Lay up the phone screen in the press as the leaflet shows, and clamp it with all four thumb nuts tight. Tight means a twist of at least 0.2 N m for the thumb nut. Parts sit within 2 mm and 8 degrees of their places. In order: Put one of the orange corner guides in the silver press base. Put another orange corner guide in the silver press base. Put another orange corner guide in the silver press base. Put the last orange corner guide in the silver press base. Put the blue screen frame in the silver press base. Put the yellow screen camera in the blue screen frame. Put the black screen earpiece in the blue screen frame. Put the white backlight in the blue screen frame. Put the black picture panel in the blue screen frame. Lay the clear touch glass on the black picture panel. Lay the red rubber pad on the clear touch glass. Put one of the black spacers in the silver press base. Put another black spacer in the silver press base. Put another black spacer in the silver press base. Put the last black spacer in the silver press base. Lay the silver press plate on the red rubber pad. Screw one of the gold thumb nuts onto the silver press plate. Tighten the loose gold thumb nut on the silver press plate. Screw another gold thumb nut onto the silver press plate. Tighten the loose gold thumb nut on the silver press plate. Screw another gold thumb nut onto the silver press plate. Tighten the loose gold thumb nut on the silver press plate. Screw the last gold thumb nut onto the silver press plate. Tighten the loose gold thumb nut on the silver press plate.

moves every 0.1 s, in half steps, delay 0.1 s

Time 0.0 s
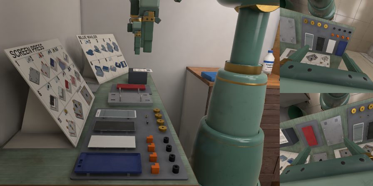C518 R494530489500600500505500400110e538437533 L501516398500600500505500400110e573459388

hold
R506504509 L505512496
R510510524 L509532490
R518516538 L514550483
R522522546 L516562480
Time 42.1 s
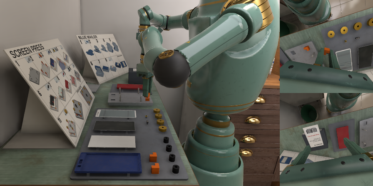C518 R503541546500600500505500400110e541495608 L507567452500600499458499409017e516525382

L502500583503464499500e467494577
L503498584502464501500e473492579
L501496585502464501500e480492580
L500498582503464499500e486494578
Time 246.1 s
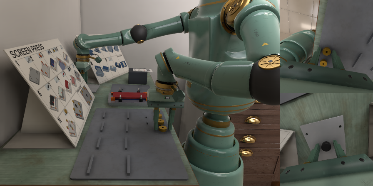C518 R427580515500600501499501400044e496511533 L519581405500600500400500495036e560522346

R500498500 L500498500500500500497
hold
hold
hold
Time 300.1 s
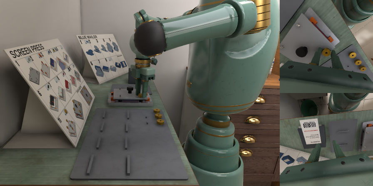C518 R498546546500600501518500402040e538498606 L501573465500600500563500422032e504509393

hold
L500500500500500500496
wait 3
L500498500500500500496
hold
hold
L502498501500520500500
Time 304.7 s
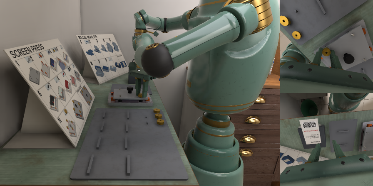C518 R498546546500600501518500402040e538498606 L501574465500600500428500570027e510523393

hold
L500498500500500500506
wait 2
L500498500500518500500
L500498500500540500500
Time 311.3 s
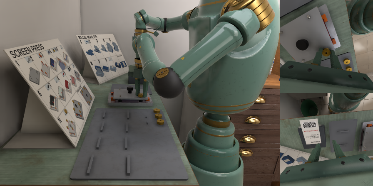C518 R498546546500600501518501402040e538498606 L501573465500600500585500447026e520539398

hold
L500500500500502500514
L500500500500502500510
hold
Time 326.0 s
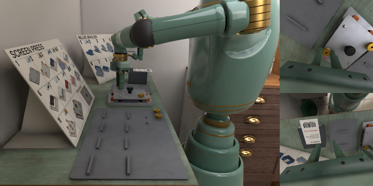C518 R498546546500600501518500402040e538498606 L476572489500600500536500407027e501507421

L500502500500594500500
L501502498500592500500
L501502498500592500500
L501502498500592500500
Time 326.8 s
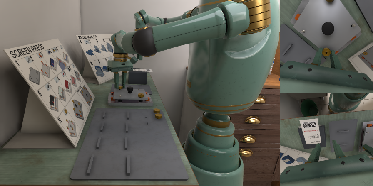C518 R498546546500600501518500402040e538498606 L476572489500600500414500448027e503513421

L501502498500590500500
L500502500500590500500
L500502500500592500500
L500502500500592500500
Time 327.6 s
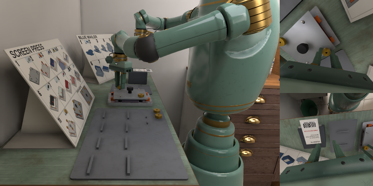C518 R498546546500600501518501402040e538498606 L476572489500600500433500575027e505518422

L500502500500592500500
L500502500500592500500
L500502500502590501500
R500500500 L500502500500592500500
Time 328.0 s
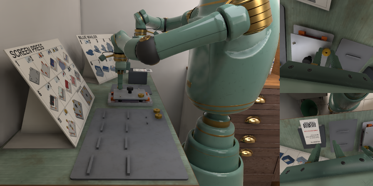C518 R498546546500600501518501402040e538498606 L476572489500600500496500600027e505520423

L500502500500592500500
L500502500500592500500e508518503
L500502500500592500500e509518504
L498502499500592500500
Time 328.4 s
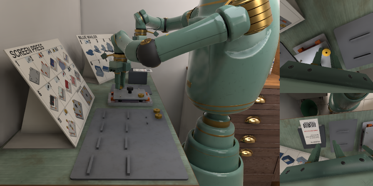C518 R498546546500600501518500402040e538498606 L476572489500600500561500579027e507522423

L498502499502592501500
L498502499500588500500
L498502499500574500500
L498502499500554500500
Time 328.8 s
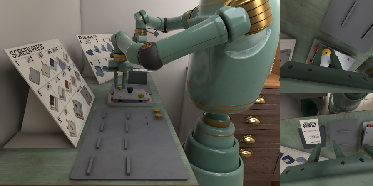C518 R498546546500600501518501402040e538498606 L476572489500600500597500522027e508524424

L500500500500530500500
hold
hold
hold
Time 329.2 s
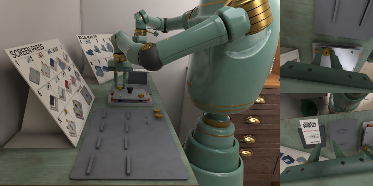C518 R498546546500600501518500402040e538498606 L476572489501600500600499496027e508525424

L498502499500500500510
hold
hold
hold
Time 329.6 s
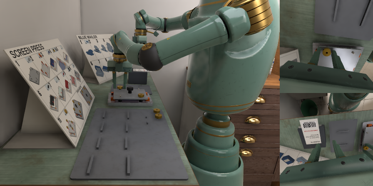C518 R498546546500600501518500402040e538498606 L476573489501600500600499496037e508525424

hold
hold
L502500501500486500500
L502500501500460500500
L500498500500434500500
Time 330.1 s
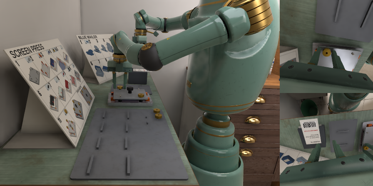C518 R498546546500600501518500402040e538498606 L476573489501600500600499505037e508525424

L501498498500412500500
L501500498500400500500
L503500499500396500500
L502498501500394500500
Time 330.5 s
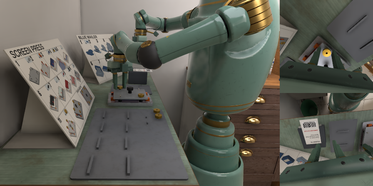C518 R498546546500600501518500402040e538498606 L476573489501600500575499566037e507523424

L500498500499396502500
L501498498499396502500
L503498499500396500500
L502500501500396500500e498496499
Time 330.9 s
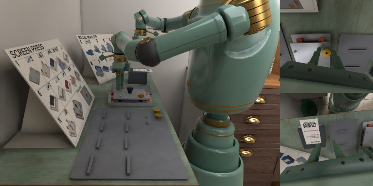C518 R498546546500600501518500402040e538498606 L476573489500600500505500600037e506521423

L500500500500396500500
L502500501500394500500
L502500501500394500500
L500500500500396500500
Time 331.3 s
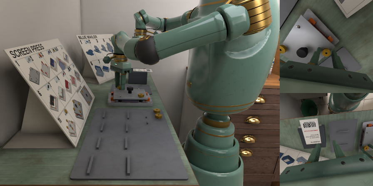C518 R498546546500600501518501402040e538498606 L476573489500600500432500573037e505519422

L499498497500396500500
L501498498500396500500
L502498501500396500500
L500498500500396500500
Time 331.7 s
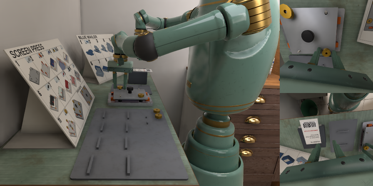C518 R498546546500600501518501402040e538498606 L476573489500600500400500504037e504516422

L500498500500396500500
L500498500500396500500
L500500500501396498500
L500500500500394500500
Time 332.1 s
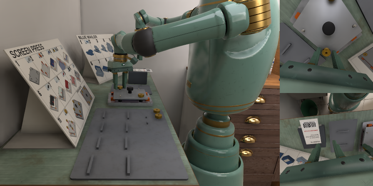C518 R498546546500600501518501402040e538498606 L476573489500600500427500432037e503513422

L500498500500396500500
L502498501500396500500
L501498498500396500500e498490499
L501500498500404500500
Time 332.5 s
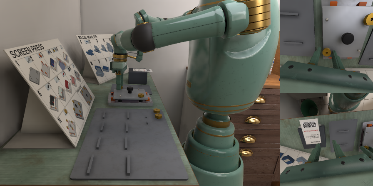C518 R498546546500600501518501402040e538498606 L476573489500600499498499400037e502509422

L501500498502422501500
L500500500502448501500
L500500500500478500500
hold
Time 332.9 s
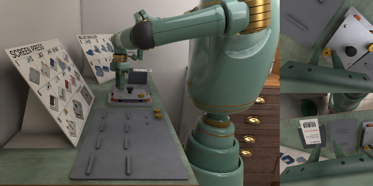C518 R498546546500600501518500402040e538498606 L476573489500600500547500412037e501508422

L502498501500500500500
L501498498500500500497
hold
L500500500500500500497
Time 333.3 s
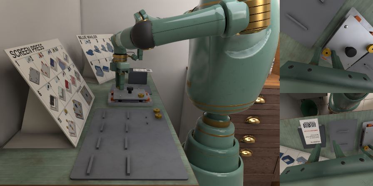C518 R498546546500600501518500402040e538498606 L476573489500600500547500412034e501507422

hold
L502498501500500500497
hold
L500498500500500500497
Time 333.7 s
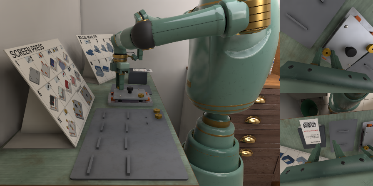C518 R498546546500600501518501402040e538498606 L476573489500600500547500412028e501507422

hold
L500500500500500500497
hold
hold
L500498500500500500497
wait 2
L502498501502524501500
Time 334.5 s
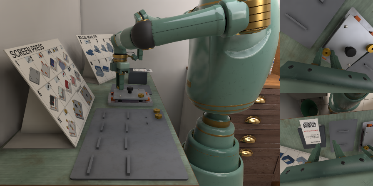C518 R498546546500600501518500402040e538498606 L476573489500600499547499412025e501507422

L502498501500552500500
L500498500500578500500
L500498500500596500497
L500498500500604500500
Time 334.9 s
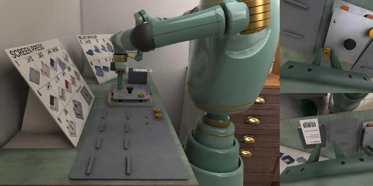C518 R498546546500600501518500402040e538498606 L476573489500600500504500400025e502509422

L500498500500606500500
L500498500500606500500
L501498498500604500500
L501498498500606500500
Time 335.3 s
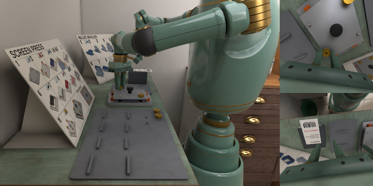C518 R498546546500600501518500402040e538498606 L476573489500600500431500428025e503512422

L501498498500606500500
L501498498500606500500
L501496498500604500500
L501496498500606500500
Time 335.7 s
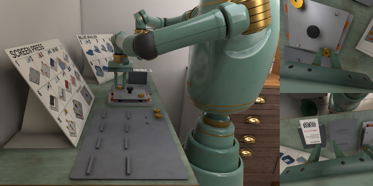C518 R498546546500600501518500402040e538498606 L476573489500600500400500499025e504515422

L501496498500606500500
L501496498500606500500
L498496499500606500500
L498496499500606500500
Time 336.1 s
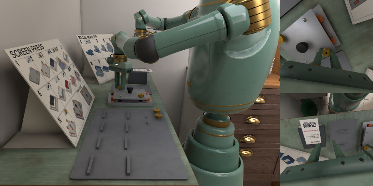C518 R498546546500600501518500402040e538498606 L476573489500600500429500571025e505518422

L498496499502604501500
L498498499502604501500
L498498499500606500500
L498498499500606500500
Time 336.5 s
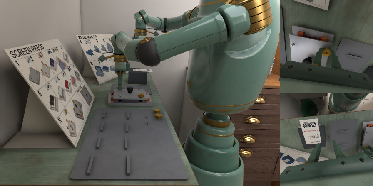C518 R498546546500600501518500402040e538498606 L476573489501600500501500600025e506520423

L498498499502606501500
L498498499502606501500
L500496500499606502500e507514504
L500496500499604502500
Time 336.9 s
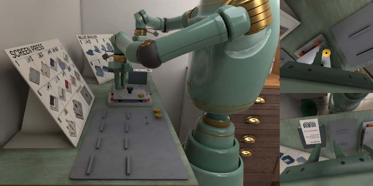C518 R498546546500600501518500402040e538498606 L476573489501600500573499569025e507522423

L500496500502602501500
L500496500502586501500
L500496500500564500500
L500496500500536500500
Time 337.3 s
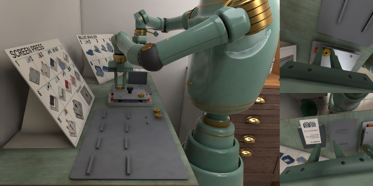C518 R498546546500600501518500402040e538498606 L476573489500600500600500507025e508525424

hold
hold
hold
L500496500500500500511
hold
